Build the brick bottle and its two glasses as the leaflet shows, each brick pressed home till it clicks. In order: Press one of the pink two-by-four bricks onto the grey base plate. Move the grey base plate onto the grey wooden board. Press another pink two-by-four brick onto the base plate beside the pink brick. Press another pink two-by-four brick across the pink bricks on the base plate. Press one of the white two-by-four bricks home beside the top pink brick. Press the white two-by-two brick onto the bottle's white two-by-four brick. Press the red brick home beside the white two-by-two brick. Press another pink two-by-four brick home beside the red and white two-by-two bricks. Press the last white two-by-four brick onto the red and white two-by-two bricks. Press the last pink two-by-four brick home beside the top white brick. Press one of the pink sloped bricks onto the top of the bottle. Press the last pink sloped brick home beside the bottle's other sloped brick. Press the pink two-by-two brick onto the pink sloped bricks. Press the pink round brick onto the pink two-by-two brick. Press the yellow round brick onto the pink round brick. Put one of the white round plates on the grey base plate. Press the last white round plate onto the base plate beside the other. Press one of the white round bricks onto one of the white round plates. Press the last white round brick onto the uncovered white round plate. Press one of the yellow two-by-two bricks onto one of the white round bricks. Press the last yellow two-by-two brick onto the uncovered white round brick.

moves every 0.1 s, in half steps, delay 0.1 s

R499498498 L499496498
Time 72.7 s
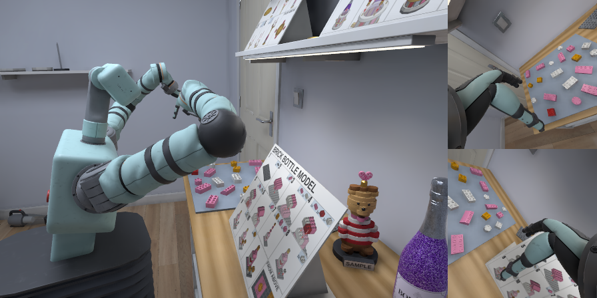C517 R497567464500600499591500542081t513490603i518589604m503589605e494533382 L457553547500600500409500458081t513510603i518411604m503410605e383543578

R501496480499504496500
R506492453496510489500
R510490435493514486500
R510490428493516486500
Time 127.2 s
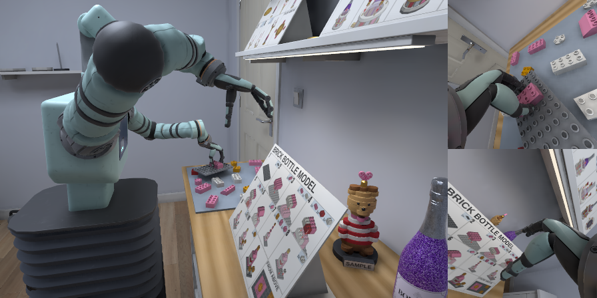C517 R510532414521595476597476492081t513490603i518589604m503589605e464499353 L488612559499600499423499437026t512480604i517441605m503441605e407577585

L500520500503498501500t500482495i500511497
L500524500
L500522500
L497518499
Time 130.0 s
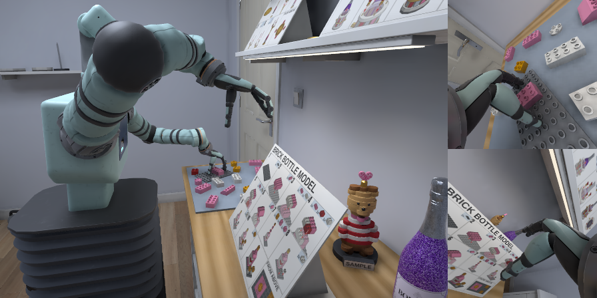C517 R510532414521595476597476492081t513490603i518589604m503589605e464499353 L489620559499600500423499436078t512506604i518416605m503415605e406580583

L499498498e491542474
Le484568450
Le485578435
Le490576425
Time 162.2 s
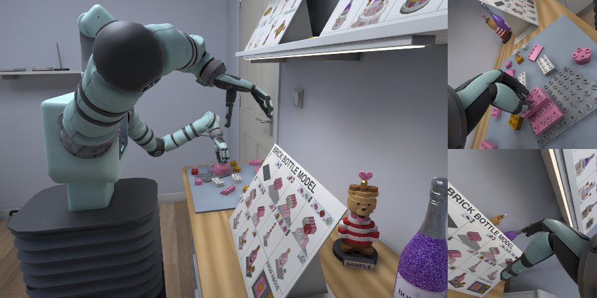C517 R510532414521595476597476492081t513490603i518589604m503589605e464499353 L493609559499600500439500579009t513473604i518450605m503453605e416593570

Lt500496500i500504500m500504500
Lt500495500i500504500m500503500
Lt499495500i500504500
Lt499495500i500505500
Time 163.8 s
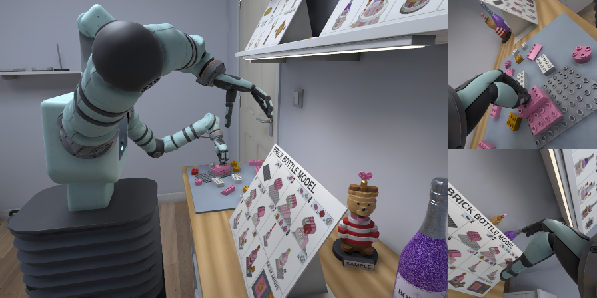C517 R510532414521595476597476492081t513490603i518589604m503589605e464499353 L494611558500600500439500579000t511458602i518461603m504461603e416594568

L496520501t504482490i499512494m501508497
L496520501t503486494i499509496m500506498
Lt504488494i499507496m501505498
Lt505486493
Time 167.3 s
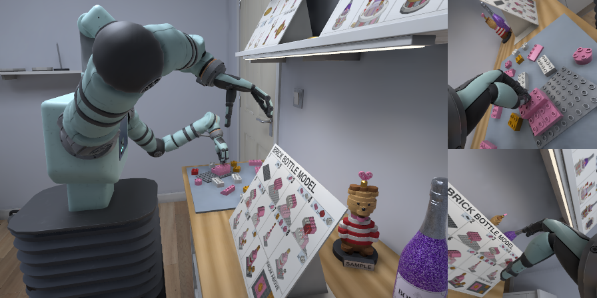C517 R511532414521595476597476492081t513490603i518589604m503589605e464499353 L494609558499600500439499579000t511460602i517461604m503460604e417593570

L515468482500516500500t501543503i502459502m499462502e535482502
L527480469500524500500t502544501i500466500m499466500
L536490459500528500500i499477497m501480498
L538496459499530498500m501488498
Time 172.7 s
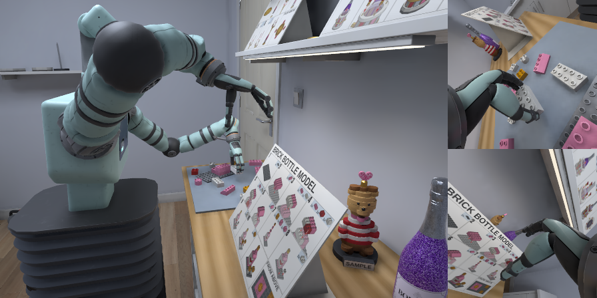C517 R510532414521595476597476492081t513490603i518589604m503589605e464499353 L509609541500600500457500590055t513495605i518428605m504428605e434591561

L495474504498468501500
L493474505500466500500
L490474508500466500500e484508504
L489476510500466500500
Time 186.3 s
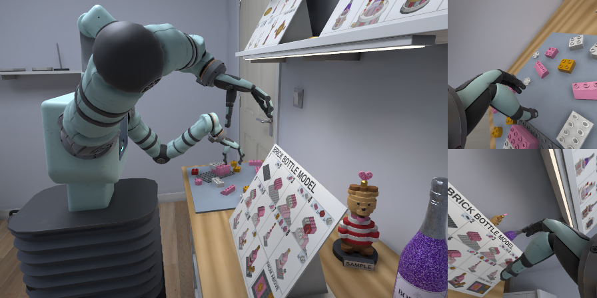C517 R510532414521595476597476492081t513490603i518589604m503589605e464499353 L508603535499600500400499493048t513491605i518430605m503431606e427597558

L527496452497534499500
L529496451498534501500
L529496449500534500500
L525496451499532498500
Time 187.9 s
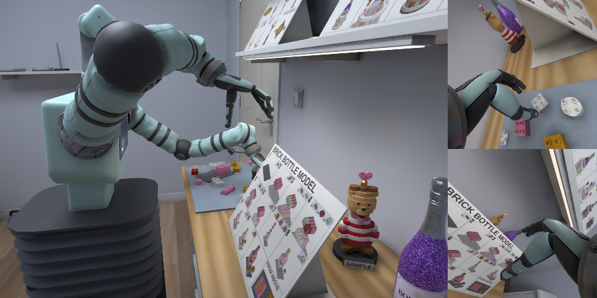C517 R511532414521595476597476492081t513490603i518589604m503589605e464499353 L531611495500600500429500570048t513491605i518430605m503431606e452588539

hold
L498496501500500500500
L498496501
hold
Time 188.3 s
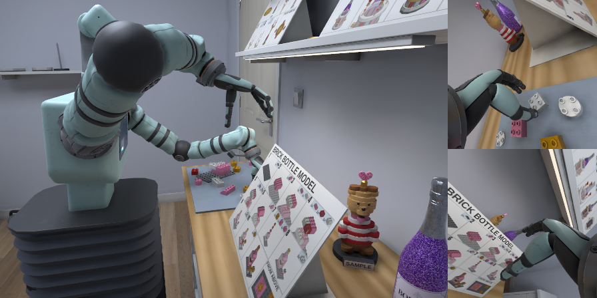C517 R510532414521595476597476492081t513490603i518589604m503589605e464499353 L531612495500600500429500570048t513491605i518430605m503431606e451589539

hold
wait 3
L496508499
L496520499
L493528498
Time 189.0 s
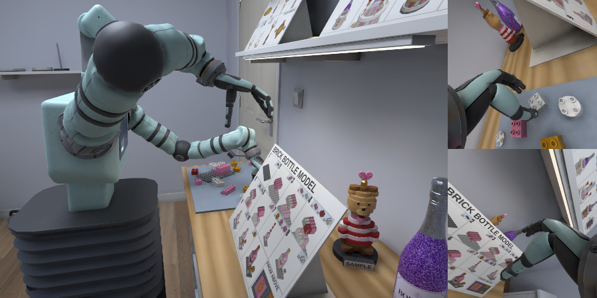C517 R511532414521595476597476492081t513490603i518589604m503589605e464499353 L531614495500600500429500570048t513491605i518430605m503431606e450590539

L493532498
L494526500
L494514500
L496504499
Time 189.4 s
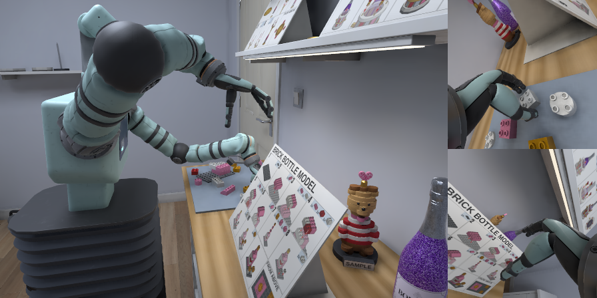C517 R511532414521595476597476492081t513490603i518589604m503589605e464499353 L530621494500600500429500570048t513491605i518430605m503431606e448592538

hold
L498498501
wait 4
L497496503
hold
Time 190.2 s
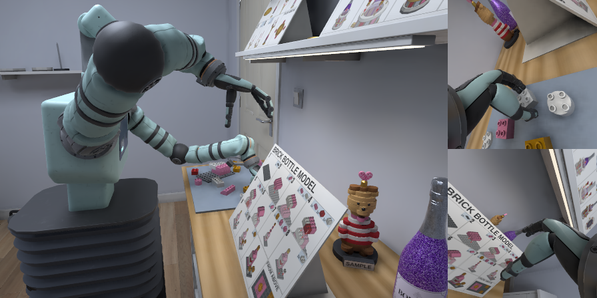C517 R511532414521595476597476492081t513490603i518589604m503589605e464499353 L530621494500600500429500570048t513491605i518430605m503431606e448592538

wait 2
Lt500494500i500505500m500506500
Li500511500m500511500
Lt500494500m500506500
Lt500496500i500506500m500505500
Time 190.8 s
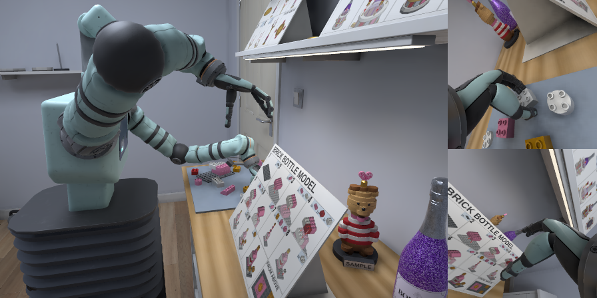C517 R511532414521595476597476492081t513490603i518589604m503589605e464499353 L530621495500600500429500570036t513486605i518437606m503438606e448592538

Lt500496500
Lt500496500
Lt500495499i500505499m500503499
Lt501484496i500512497m500506498
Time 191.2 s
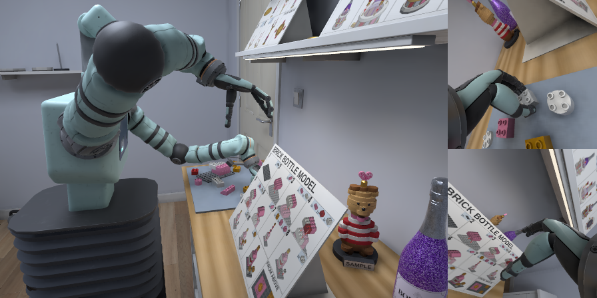C517 R511532414521595476597476492081t513490603i518589604m503589605e464499353 L530621495500600500429500570029t513483605i518441606m503440606e448592538

Lt502478493i499516495m500509497
Lt502482495i499513496m500506498
Lt501485496i499512497m500507498
Lt501488498i500510498m501505499
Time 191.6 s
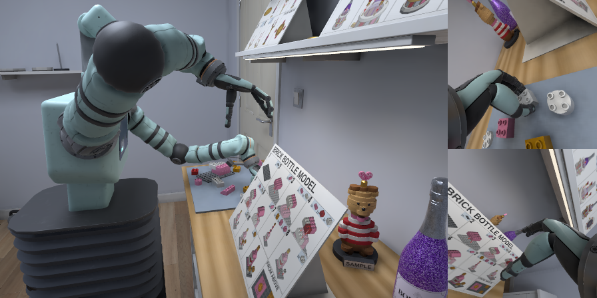C517 R511532414521595476597476492081t513490603i518589604m503589605e464499353 L530621495500600500429500570027t513481604i517443605m503442605e448592538

Lt501490498i500508498m501504499
Lt500493499i500506499m500503499
Lt500495499i500504499m500502499
Lt500496499i500503499
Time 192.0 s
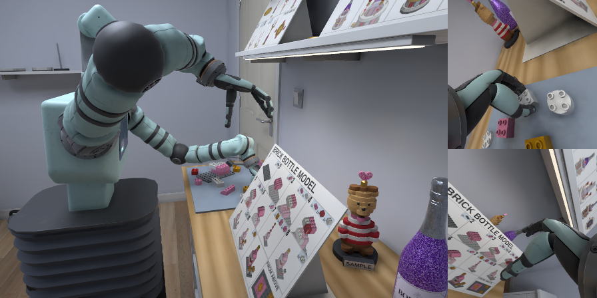C517 R511532414521595476597476492081t513490603i518589604m503589605e464499353 L530621495500600500429500570028t512483604i517443605m503442605e448592538

Lt500496500m500501500
hold
L498484501t501491498i500505499m500502499
L498458501t501490498e510492498
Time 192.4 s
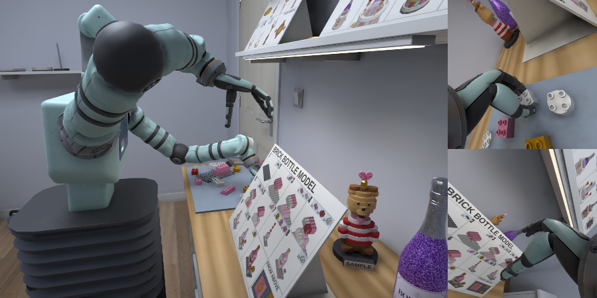C517 R511532414521595476597476492081t513490603i518589604m503589605e464499353 L530620495500600500429500570028t512483605i518443605m503442605e449592538

L496436508t501492499
L491420516500502500500t501492499m500503500
L482422534t501491499i500506499
L468440554498502501500
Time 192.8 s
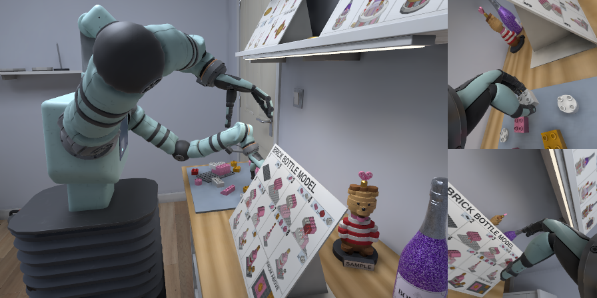C517 R511532414521595476597476492081t513490603i518589604m503589605e464499353 L528605498500600500429500571028t513483605i518443605m503442606e451588543

L461458569498504501500t500493499i500505499
L458472579t500495499i500504499m500502499
L457482581499504503500t500496499i500503499e465498551
L457488581499504503500t500496499
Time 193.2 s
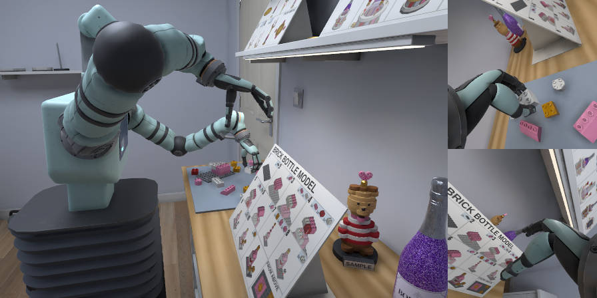C517 R510532414521595476597476492081t513490603i518589604m503589605e464499352 L521599512500600499431501572028t513483605i518443605m503442606e446587552

L457492581499504503500t500497500m500501500
L458496583499504503500t501494499
L458498583499504503500t501491498i499505499m500502499e458498543
L458500585501504502500i499504499
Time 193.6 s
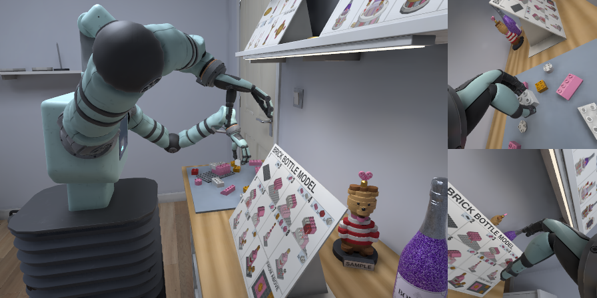C517 R510532414521595476597476492081t513490603i518589604m503589605e464499352 L511598532499600498433501574028t513483604i518443605m503442606e434587565

L458502585501504502500t501493499
L456502586t501491499i500506499m500503499e455492535
L456502584498504501500t501488498i500508498m500504499
L456506579
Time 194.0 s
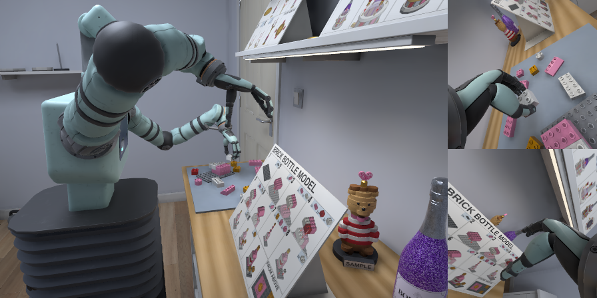C517 R511532414521595476597476493081t513490603i518589604m503589605e464499353 L503598549499600498435501576028t513483604i518443605m503442605e426586572

L458510577501502502500t500490498e461494522
L459514574501502502500t500491499i500506499m501503500
L466522559t500492499i500505499
L480530533t500493499m500502499
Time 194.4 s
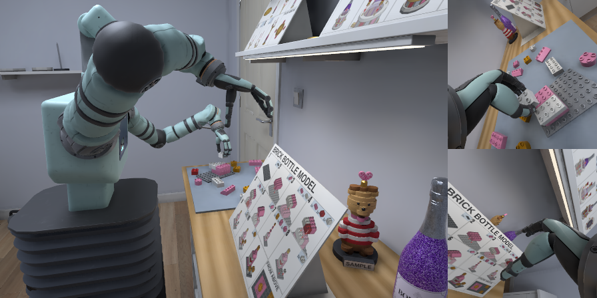C517 R510532414521595476597476493081t513490603i518589604m503589605e464499353 L494602567498600497436502577028t513483605i518443605m504442606e415585578

L493526511t500495499i500504499m500502499
L498512501t500496499i500503499
Li500502500m500501500
hold
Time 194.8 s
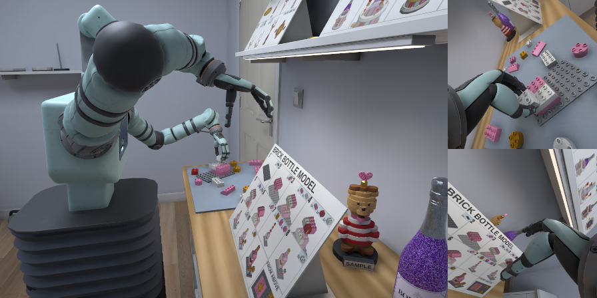C517 R511532414521595476597476492081t513490603i518589604m503589605e464499353 L493607568498600497436501577028t512484605i518443605m504442605e414586577

Lt501492499i499504499m500502499
Li499505499
Lt501494499
L499496498
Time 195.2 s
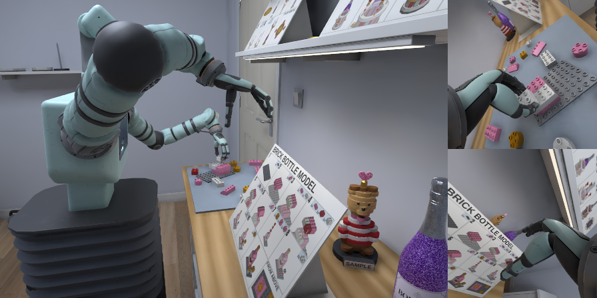C517 R510532414521595476597476493081t513490603i518589604m503589605e464499353 L493606568498600497436501577028t513483604i517443606m503442605e414586577

L501496496t500494499m500502500
Li500504499
hold
hold
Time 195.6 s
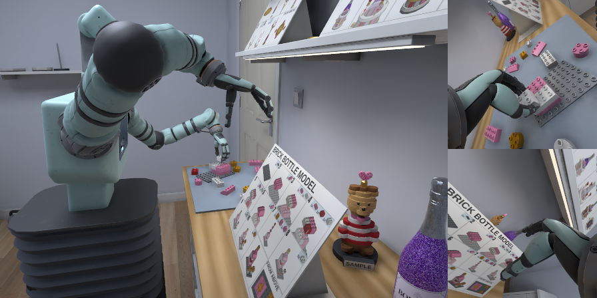C517 R511532414521595476597476492081t513490603i518589604m503589605e464499353 L493606568498600497436501577028t513483604i517443606m503442606e414586577

Lt500495499
Li500503499
hold
Lt501493499i500504499
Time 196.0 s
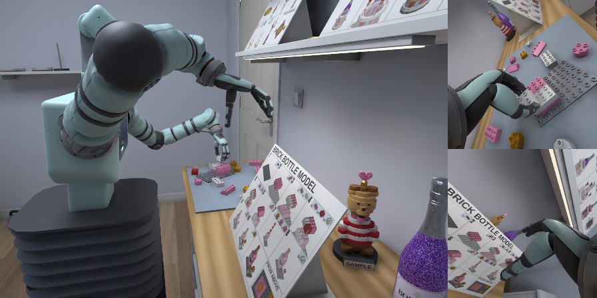C517 R510532414521595476597476492081t513490603i518589604m503589605e464499353 L493606568498600497436501577028t513483604i517443605m503442606e414586577

Lt501491499i500505499
L497500499t501490499i500506499m500503499
L497506497501500497500
L497508497501500496500t500493499
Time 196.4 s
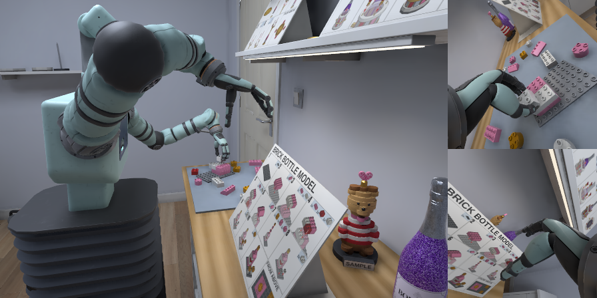C517 R510532414521595476597476492081t513490603i518589604m503589605e464499353 L493607568499600497436501577028t513482605i518443605m503442606e413587576

L497506497t500495499i500504499m500502499
L499504496t500496499e505510490
L499504496i500503500m500501500
L499504498t500496500i500502500
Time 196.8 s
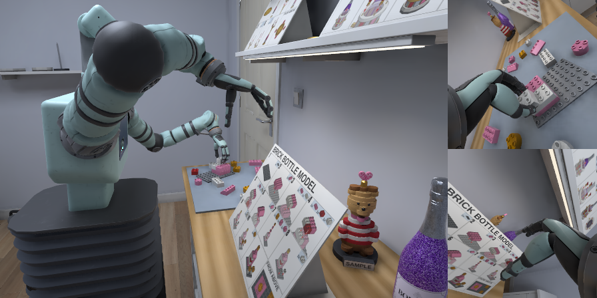C517 R510532414521595476597476492081t513490603i518589604m503589605e464499353 L493609567500600497436502577028t513483604i518443605m503442605e413589575

L499504498t500495499i500503499
hold
Lt500496499
Lt501494499
Lt501490499i500505499m500503499
Lt501488498i499507499
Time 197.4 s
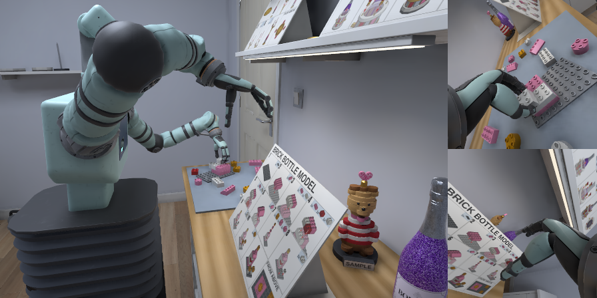C517 R510532414521595476597476492081t513490603i518589604m503589605e464499353 L493610567500600497436502577027t513483604i518443605m503442606e413590574

hold
Lt501490499i500506499
Lt501492499i500505499
Lt501494499i500504499m500502499
Lt500495499i500503499m500501499
Lt500497500i500502500m500501500
Lt500499500i500501500m500501500
L498494501t500501500i500499500m500499500
L498488501t500501500i500499500m500498500
L497480499t500502500i500498500m500497500
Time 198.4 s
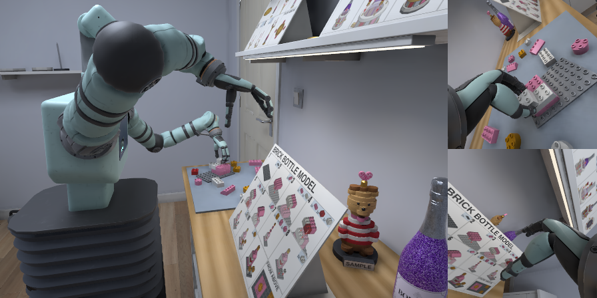C517 R511532414521595476597476492081t513490603i518589604m503589605e464499353 L493609567500600497436502577031t512485605i518442606m503441605e413589575

L497476499502500499500t500502500i500497500m500497500
L497478499504500499500t500506500i500491500m500492500
L497482499504500501500t500503500i500493500m500494500
L498486501t500501500
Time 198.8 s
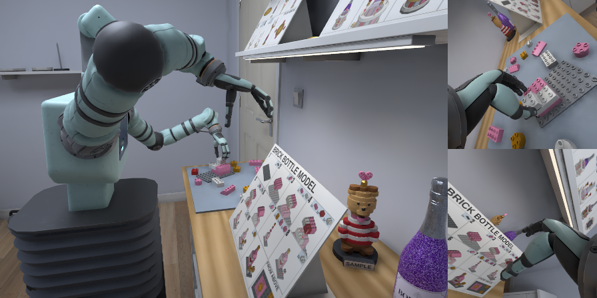C517 R510532414521595476597476492081t513490603i518589604m503589605e464499353 L493605567500600500436500577042t512489605i518435606m503434606e413587577

L498492501
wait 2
Lt500498500i500502500m500502500
Lt500494500i500506500m500506500
hold
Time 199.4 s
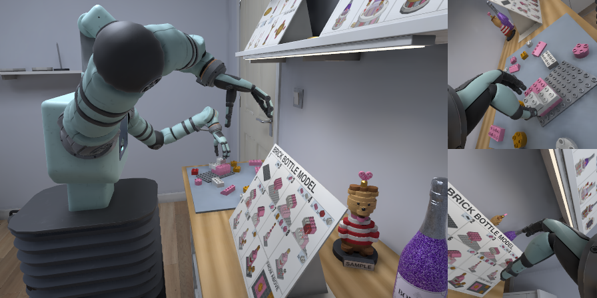C517 R510532414521595476597476492081t513490603i518589604m503589605e464499353 L493604568500600500436500577040t512487605i518435606m503434606e414586577

Lt500495500i500507500m500506500
Lt500495500i500507500m500506500
Lt500495500i500507500m500506500
Lt500495500i500507500m500506500
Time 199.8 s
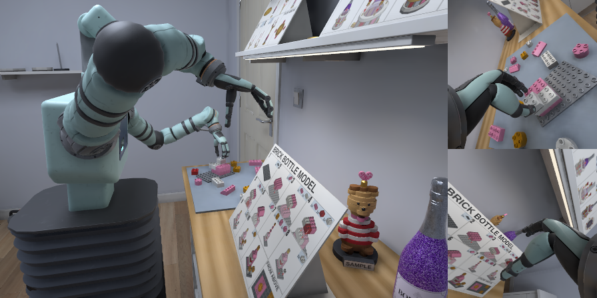C517 R510532414521595476597476492081t513490603i518589604m503589605e464499353 L493604568500600500436500577026t513481605i518443606m503442606e414586577

Lt500495500i500507500m500506500
Lt500495500i500507500m500506500
Lt500495500i500507500m500506500
Lt500494499i500507499m500506499
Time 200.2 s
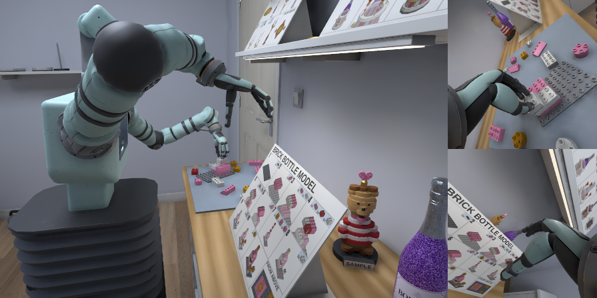C517 R510532414521595476597476492081t513490603i518589604m503589605e464499353 L493604568500600500436500577012t513475605i518452606m503450606e414586577

Lt500494499i500506499m500506499
Lt500495500m500506500
Lt500496500
Lt500496500
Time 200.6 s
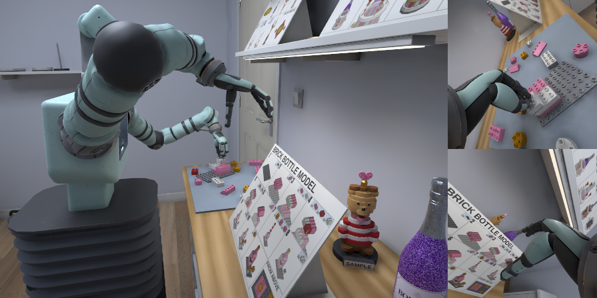C517 R510532414521595476597476492081t513490603i518589604m503589605e464499353 L493604568500600500436500577000t513469604i518458605m503457606e414586577

Lt500495500
Lt500495500
Lt501493497i499505498m501502498
Lt502482492i498513494m501506496
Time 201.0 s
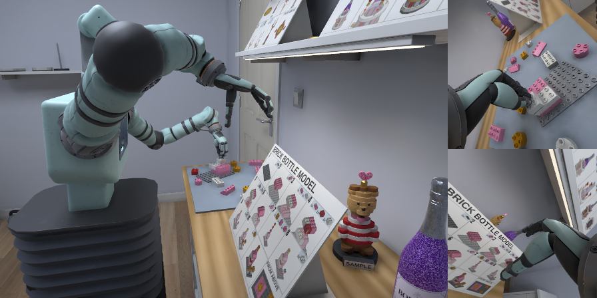C517 R510532414521595476597476492081t513490603i518589604m503589605e464499353 L493604568500600500436500577000t513465605i518457606m503459605e414586577

L497500499t504470482i497522488m501511494
L497504499t506464475i496526483m501512492
L499504498t507467477i496525485
L499504498t507469478
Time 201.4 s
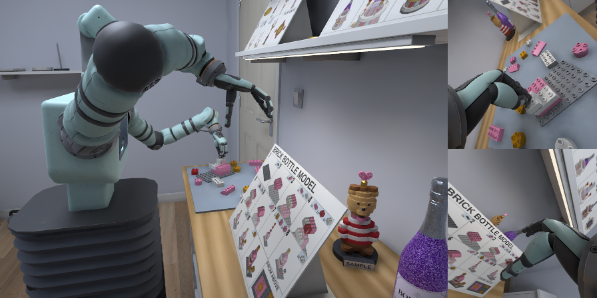C517 R510532414521595476597476492081t513490603i518589604m503589605e464499353 L493606568500600500436500577000t511459602i518462604m503461604e413587577

L497506499m501511493
L496510499t507471480m502513494
L496514499t506474484i497519488m501511495
L497516499t505478487i498516490m501510496
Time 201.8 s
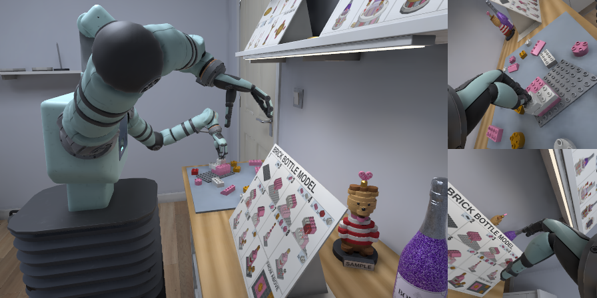C517 R510532414521595476597476492081t513490603i518589604m503589605e464499353 L493607567500600500436500577000t511460602i518463604m503462603e413588576

L497516499t505480489i498514492m501508496
L498520501
L498520501t505478488
Li498515491
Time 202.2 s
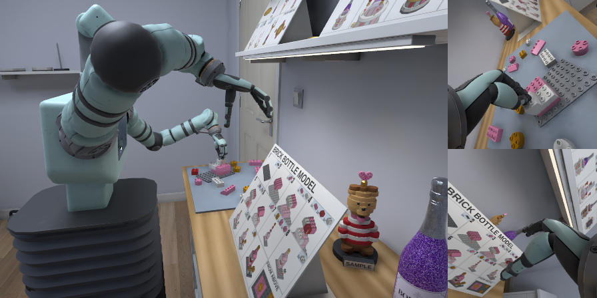C517 R510532414521595476597476492081t513490603i518589604m503589605e464499353 L493607567501600500436500577000t511460602i517463604m503463603e413588576

Lt505477487i498516491m501508496
Lt505476486
Lt506475485i497517490m501509495
Lt506474484i497518489
Lt506473484
L498514501t506472483i497519488m501510494
L498504501t506472482
L499494498t506471481i497520487
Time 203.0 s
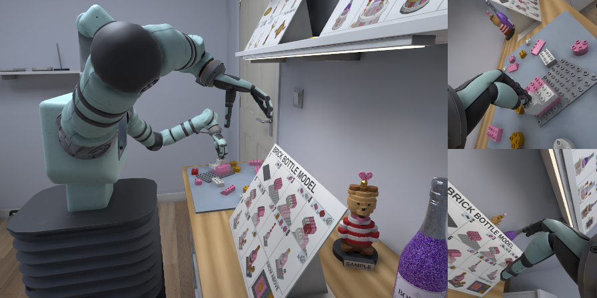C517 R510532414521595476597476492081t513490603i518589604m503589605e464499353 L493607567500600500436500577000t511460602i518463604m504463604e413588576

L499486498m501511494e504496501
L497482499t507470480i497521486m501512493
Lt507469479
Lt503491496i499504498m500501498
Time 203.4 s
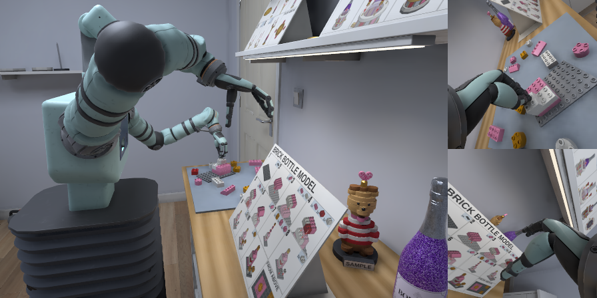C517 R511532414521595476597476492081t513490603i518589604m503589605e464499353 L493605567500600500436500577000t511460602i517464603m504462604e413587577

Lt503492497i499503498
Lt505477487i498514492m501507495
Lt508467477i497523485m501512493
hold
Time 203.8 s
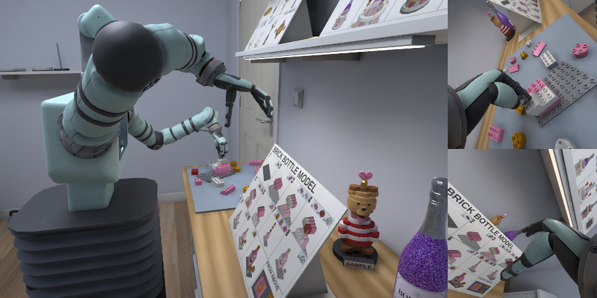C517 R511532414521595476597476492081t513490603i518589604m503589605e464499353 L493605567500600500436500577000t511458602i517463604m503460604e413587577

L497498499t508470478m502512493
Li497521486
hold
L500498500t507473481i497519488
Lt507473480i498518487
